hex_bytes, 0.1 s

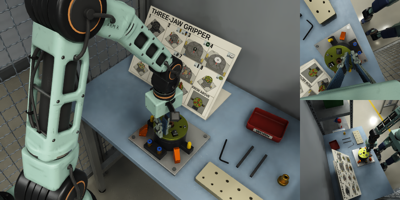R 45 760 556, 1 100 0, -83 0 -56, 9. Base. Camera 867, 0 74 67, 100 -1 0

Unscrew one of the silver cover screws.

7FA8037FB8077F8560F448047FF800
